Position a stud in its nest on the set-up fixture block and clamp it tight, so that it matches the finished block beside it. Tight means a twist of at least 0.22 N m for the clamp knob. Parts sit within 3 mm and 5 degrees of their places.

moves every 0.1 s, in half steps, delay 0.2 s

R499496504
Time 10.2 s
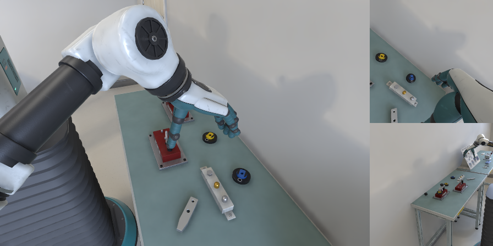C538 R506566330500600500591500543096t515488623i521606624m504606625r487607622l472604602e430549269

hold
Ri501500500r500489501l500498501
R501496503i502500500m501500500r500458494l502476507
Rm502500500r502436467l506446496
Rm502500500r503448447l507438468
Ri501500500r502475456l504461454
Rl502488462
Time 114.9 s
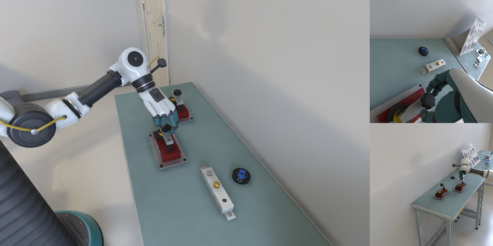C538 R484606384500600500588500452035t516521625i524571625m506571625r490542558l478541552e400582351

R496496502501382498500r500499504
R496496502502382501500r500499505l501499504
R496496502502380501500r500500502l500500502
R497496501502382501500r500500502
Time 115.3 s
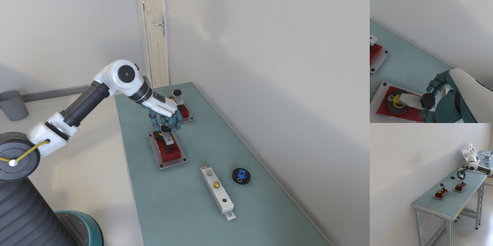C538 R484606384500600499595500530036t515521625i523572625m506572626r490540564l479539558e402585329

R497496501502386501500
R496496502503390502500
R496496502503394502500
R497494501503396502500
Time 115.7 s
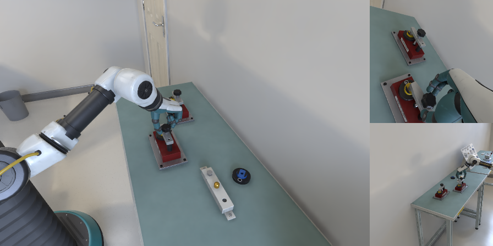C538 R484606385501600499547501588036t515521625i523572625m506572626r490540566l479539559e413576315

R497494501501396503500
R499494502501396503500
R495494504502414501500
R493494503502450501500
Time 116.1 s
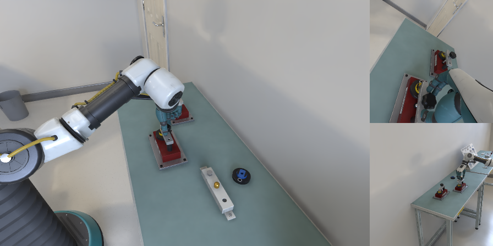C538 R484606385500600499479501598036t515521625i523572625m506572626r490540566l479539559e422567326

R494494498500482500500
hold
hold
Rt500506500i500495500m500495500
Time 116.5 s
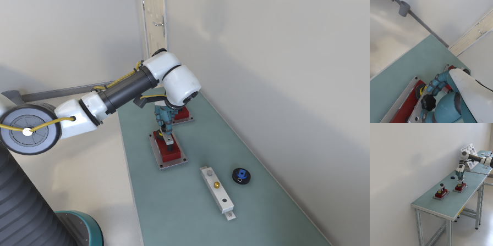C538 R484606385500600500458500591036t515521625i523572625m506572626r490540566l479539559e424563333

R497498501500504500500t500505500m500496500
R496498502500512500500t500507499i500497500m500497499r500500499l500500499
R497496501500526500500t501514497i500496499m500496498r500500497l500500498
R497498501498556499500t502522494i499493498m500493497l501500497
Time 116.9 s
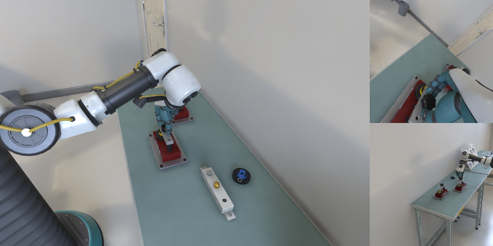C538 R484606385500600500461500592030t515523625i523568625m506568625r490540566l479539559e424564332

R497498501501584498500t502521494m500493497r500500497
R496496502501602498500t502522494i499490498m500490497r500500497l501501497
R497496501501604498500
R499496502501604498500i499490497r500500497l500500498
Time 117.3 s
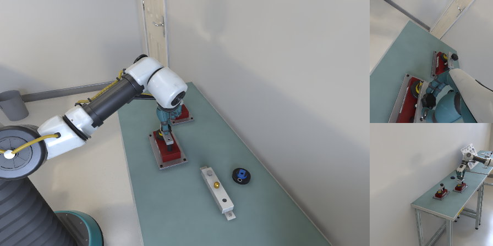C538 R484606384500600499509501600027t515526624i524567625m506568624r490540562l479539556e418571319

R499496502501606498500r500500497l500500498
R499496502500608500500
R497496501500614500500r500501497l500501498
R498496499498618499500
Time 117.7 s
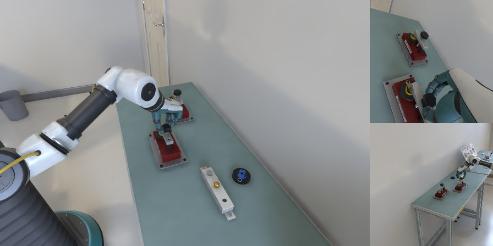C538 R484606385500600500571500570026t514526624i524567625m506567625r491540559l479540553e409580318

R498496499498620499500
R498496499498620499500r499501499l500501499
R497496498498620499500
R497496498496618499500
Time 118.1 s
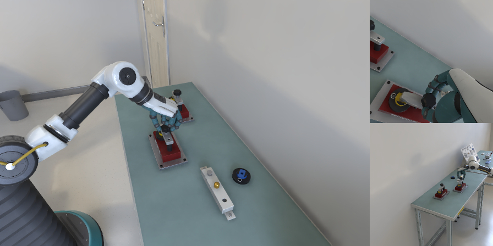C538 R484606385499600501600501499026t515526624i524567625m506567625r490541557l479541552e400586337

R497496498496620499500t503521493r500502499
R497496498497618501500
R495496497498618499500
R495496497498612499500
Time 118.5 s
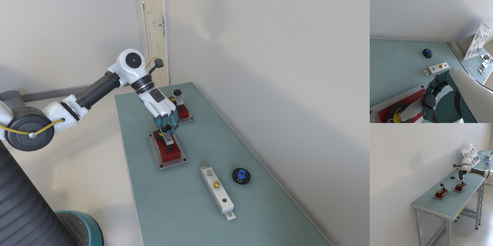C538 R484606385500600500569500428026t516526624i524567625m506567625r490543556l478541551e402578358

R495494497498596499500
R495494497500580500500
R495494497500568500500
R495494497500544500500
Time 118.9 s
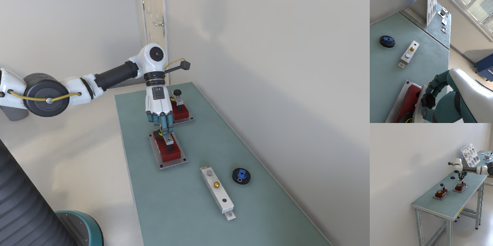C538 R484606384500600500510500400026t516526624i524567625m506567625r490543556l478541551e411561370

hold
hold
hold
R495494497500496500500t500511498i499495499m500495499
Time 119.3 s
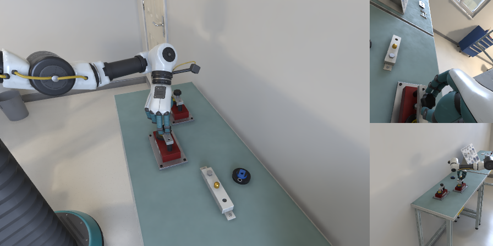C538 R484606384500600500490500401026t516525624i524567625m506566625r490543556l478541551e415553373

R495494497500490500500t499500500i500500501m500500501
R495496497501466498500t500498500i500502500m500502500
R496496499501440498500t500497500i500504500m500504500
R496498499500422500500m500504499
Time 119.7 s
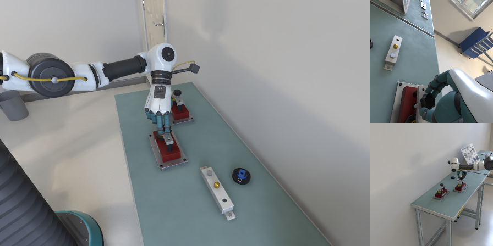C538 R484606384500600500498500400029t517523625i524568626m506567626r490543556l478541551e413557371

R497498501500408500500i500502500
R498498499500394500500r500499501l500500501
R498498499500384500500t499500500i500501500m500501500r500498504
R498496499500380500500r500499503l500498505
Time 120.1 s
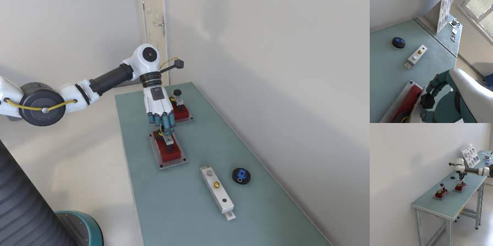C538 R484606384500600500555500417035t517521625i524570625m506571625r490543556l478541551e404574361

R497498501500380500500t499500500r500499507l500499503
R499496502501380498500t499500500m500501501r500499505
R499496502501382498500r500500504l501498503
R499496502502380501500r500500502l501498503
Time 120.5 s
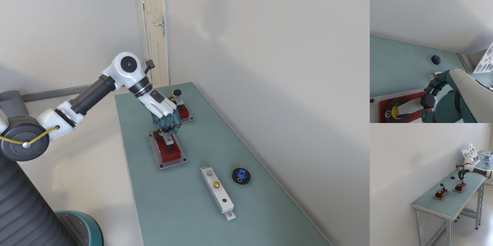C538 R484606384500600499598500482036t516521625i524571625m506572625r490541563l478540555e399585342

R497496501502380501500r500500502
R496496502502380501500l500500502
R496496502502386501500
R496496502502392501500l500501501
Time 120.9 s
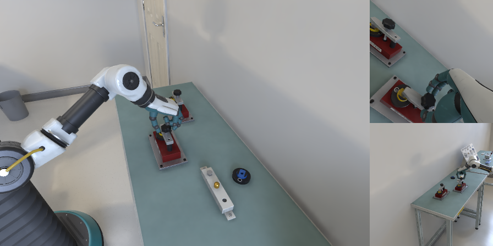C538 R484606385500600499581500559036t515521625i524572625m506572626r490541565l479538558e406582321

R497496501502394501500
R497496501503396502500
R499494502502396504500
R499494502501396503500
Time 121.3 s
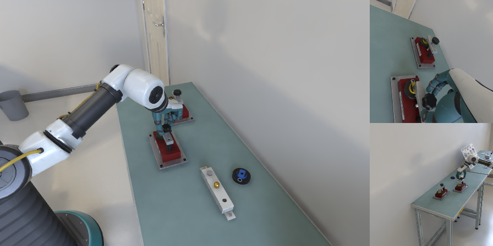C538 R484606385501600499522501598036t515521625i524572625m506572626r490541565l478539559e416573316

R496494502501402503500
R494494501502434501500
R494494501502470501500
hold
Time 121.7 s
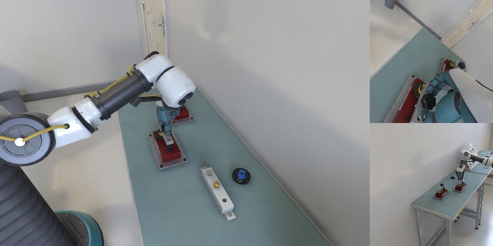C538 R484606385500600500462500592036t515521625i524572625m506572626r490541565l478539559e424564332

hold
hold
Rt500513500i500489500m500488500
R497496501500504500500t500506499i499498500m500497499
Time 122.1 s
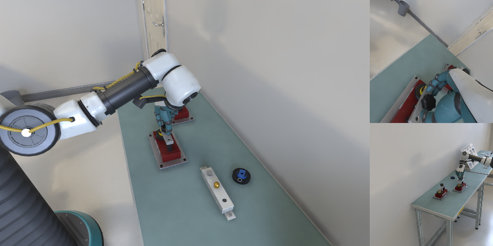C538 R484606385500600500459500591036t515521625i524572625m506572626r490541565l478539559e424563333

R497496501500512500500t501513497i499496499m500495498r500500498l500500498
R496496499500526500500t501519494i498496498m500495496r500500497l501500497
R497496501498556499500t502521494i499493498m499493497
R497496501498586499500t502522494i499491498m499491497r500500497l501501497
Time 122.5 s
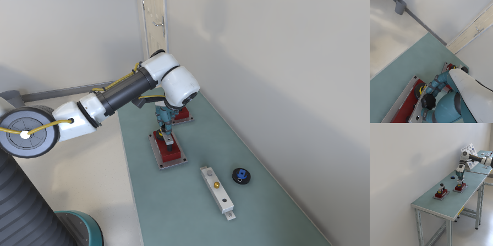C538 R484606385500600500466500594027t515525624i523567625m506568625r490541564l479539557e423565330

R496496502501602498500t502521494r500500497
R497496501501604498500l500501498
R497496501501606498500i499491497m500491497r500500497l500500498
R499496502501608498500l500500498
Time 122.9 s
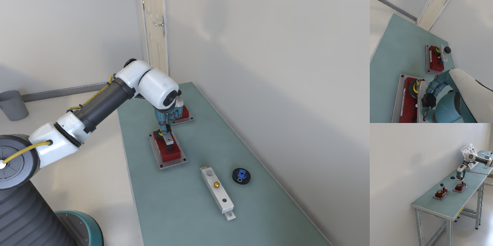C538 R484606385500600499527501596026t515526624i524567625m506567625r490541561l479540554e416573316

R499496502501608498500
R500496500500610500500r500501498l500501498
R498496499498612499500
R498496499497614501500
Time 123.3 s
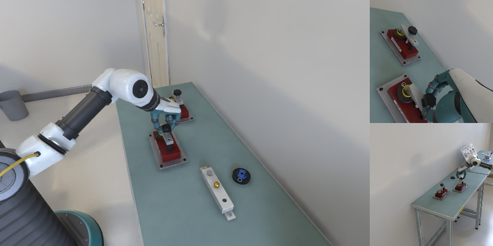C538 R484606385500600501584500554026t515526624i524567625m506567625r490541558l479540552e406582321

R498496499497612501500r499501499l500501499
R498496499497614501500
R498496496497614501500
R497496498497614501500
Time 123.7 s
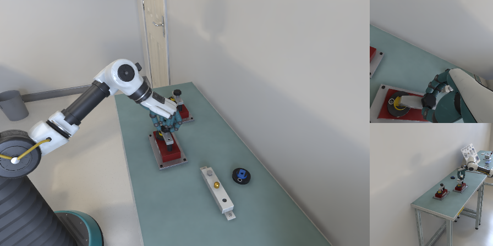C538 R484606385500600501598500482026t515526624i524567625m506567625r490542557l478542551e399585342

R495494497497612501500
R495494497497610501500
R495494497498582499500
R495494497498542499500
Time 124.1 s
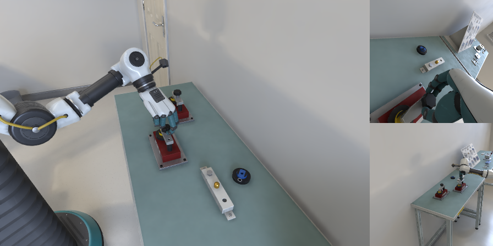C538 R484606385500600501559500420026t516526624i524567625m506567625r490542556l478542551e404575360

hold
hold
R495494497500496500500t501519495i498491498m500492498r500501499
R495494497500486500500t500509498i499496499m500497499
